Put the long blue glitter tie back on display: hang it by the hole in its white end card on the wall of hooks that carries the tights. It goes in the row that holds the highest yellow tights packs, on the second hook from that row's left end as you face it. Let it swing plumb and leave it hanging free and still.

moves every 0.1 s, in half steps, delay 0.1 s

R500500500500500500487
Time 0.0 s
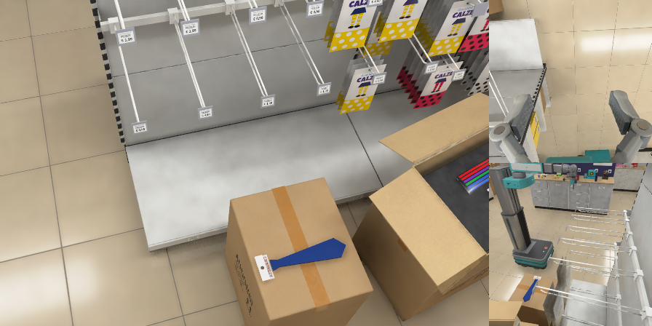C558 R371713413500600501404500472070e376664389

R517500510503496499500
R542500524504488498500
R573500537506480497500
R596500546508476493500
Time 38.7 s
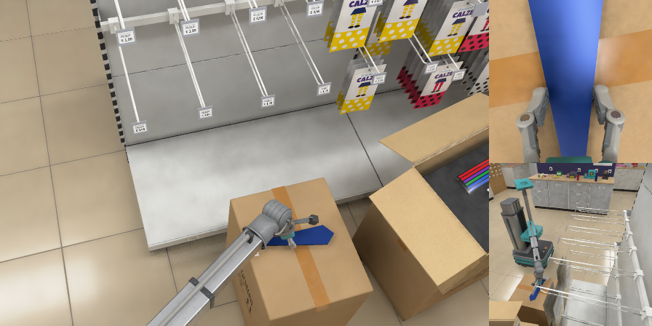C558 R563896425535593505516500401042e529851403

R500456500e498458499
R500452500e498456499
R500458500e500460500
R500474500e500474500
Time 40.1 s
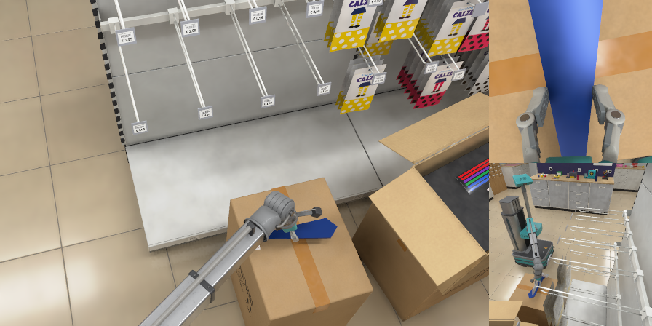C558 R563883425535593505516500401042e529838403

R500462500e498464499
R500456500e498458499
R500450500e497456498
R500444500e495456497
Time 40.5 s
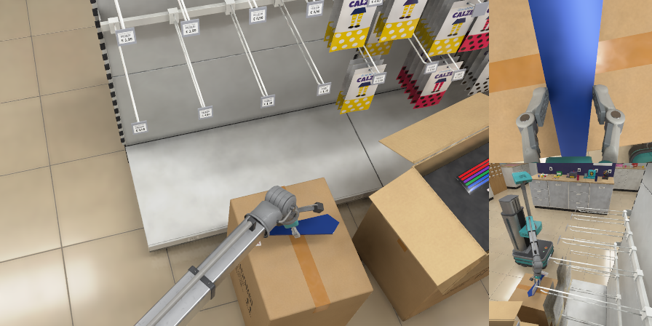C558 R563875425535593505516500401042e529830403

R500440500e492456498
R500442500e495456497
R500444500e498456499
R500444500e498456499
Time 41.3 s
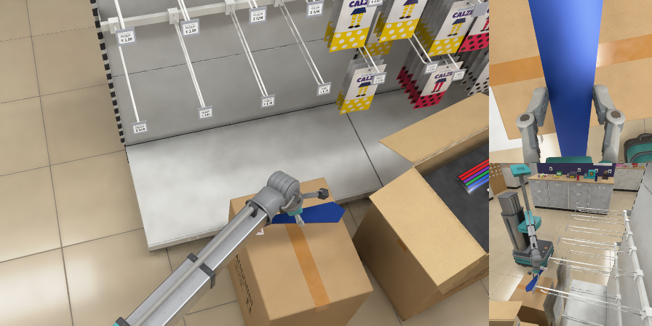C558 R563854425537593506516500401042e529807403

R498444499e498456499
R498444499e498456499
R500444500e498456499
R500444500e500456500
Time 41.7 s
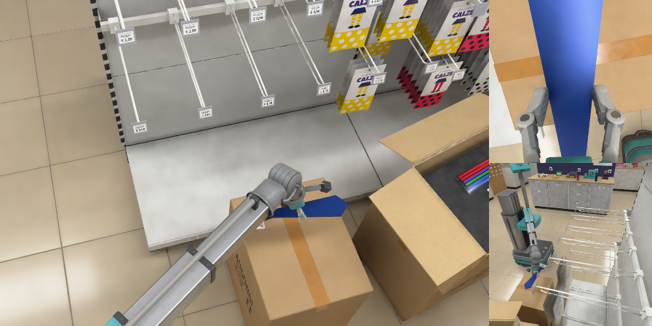C558 R562845425537593506516500401042e529800403

R500442500e498456499
R500442500e498456499
R500442500e498456499
R500444500e500456500
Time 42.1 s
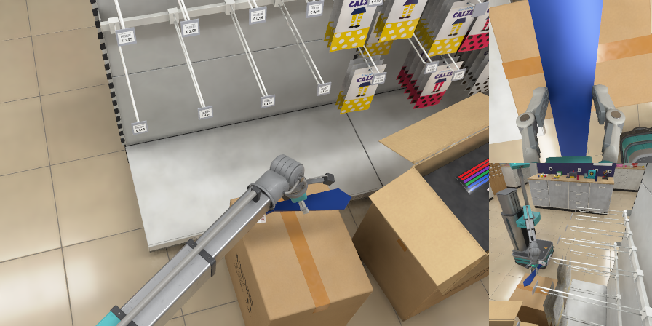C558 R562835425537593506516500401042e529790403

R500444500e500456500
R500442500e498456499
R500442500e498456499
R500444500e498456499
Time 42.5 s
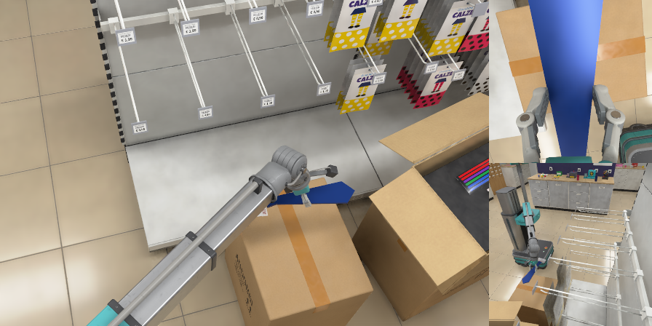C558 R562825425537593506516500401042e529780403

R500442500e498456499
R500444500e500456500
R500444500e500456500
R500442500e498456499
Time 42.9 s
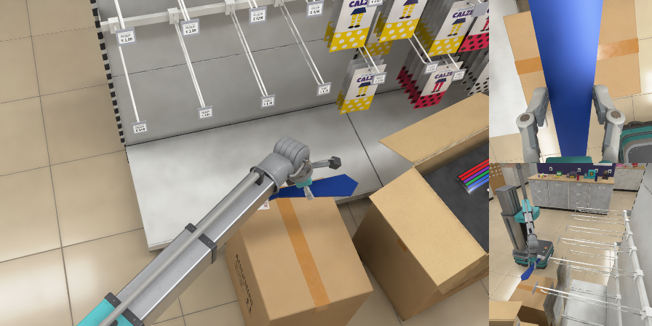C558 R562815425537593506516500401042e529770403

R500444500e498456499
R500442500e498456499
R500444500e498456499
R500444500e498456499
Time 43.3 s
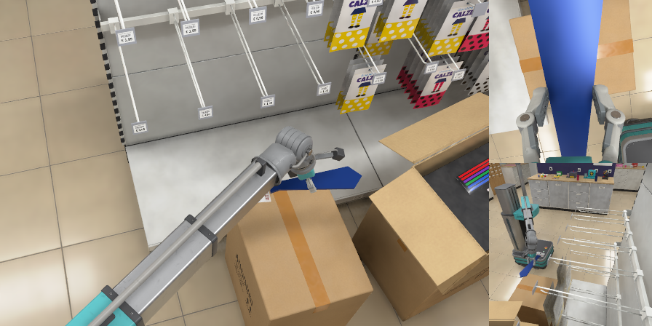C558 R562805425537593506516500401042e529760403

R500446500e501456498
R500452500e503456499
R500462500e504460500
R500472500e503472499
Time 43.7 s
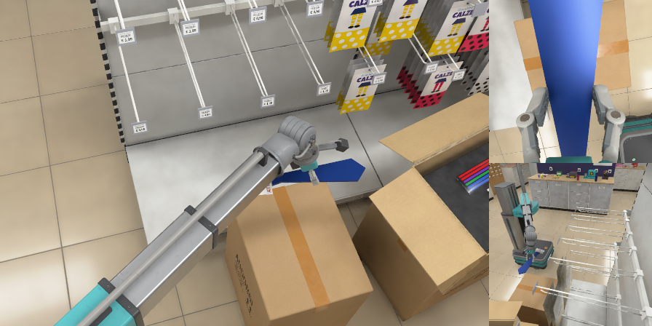C558 R562795425536593506516500401042e529750403

R500484500e501484498
R500492500e500492500
hold
hold
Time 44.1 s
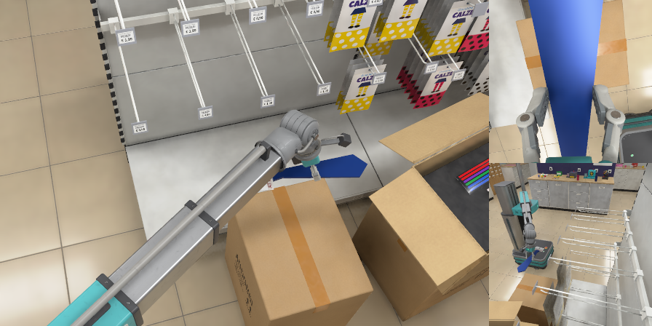C558 R562791425535593506516500401042e529746403

R488502505512508507500
R474504513525518517500
R461504519535528527500
R456502525538532534500
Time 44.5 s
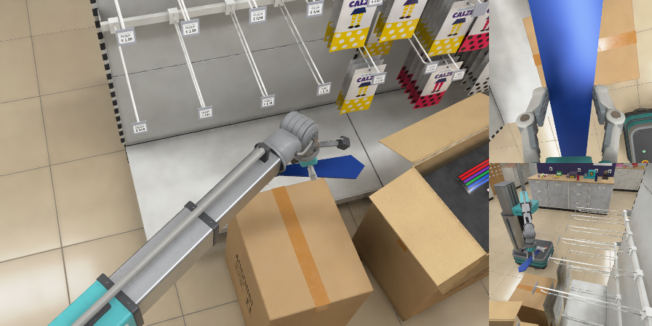C558 R560792426531594512509509401042e529746401

R453496526540536539500
R453488526541536542500
R456482525540536543500
R457478524537536544500
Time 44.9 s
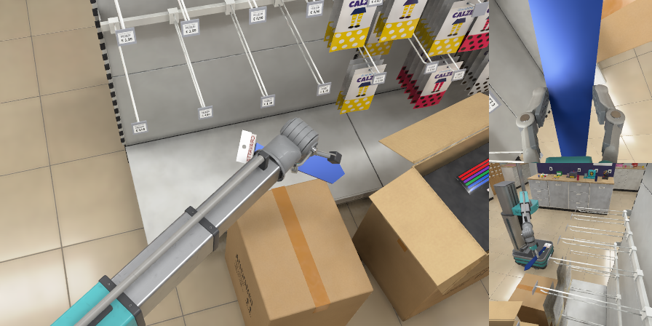C558 R550791432511593534478535409042e528745396

R458472525534536545500
R459466523533534547500
R463462520532534548500
R467458518531532550500
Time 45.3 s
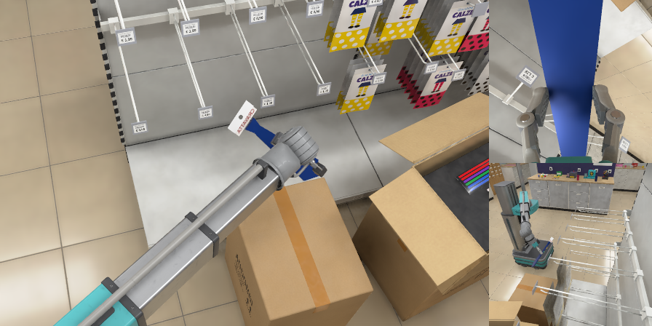C558 R541785437493582556443543430042e528745391

R470452515530530552500
R474448513529528554500
R476444509526528554500
R480444507524524555500
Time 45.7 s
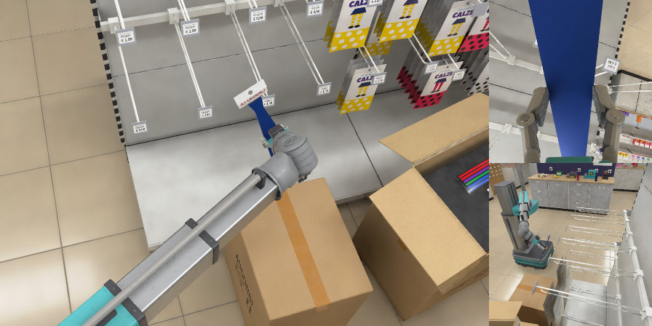C558 R534776440480562576415528455042e527746385

R485452503520518546500
R492462502515514534500
R495478501509508517500
hold
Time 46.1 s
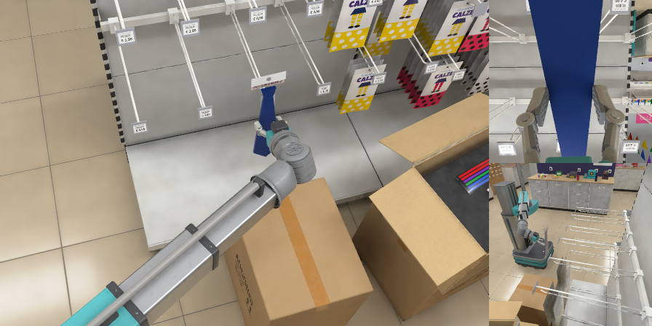C558 R531766441475542587404502471042e526746381

hold
hold
R480502507497498501500
R456504516496498500500
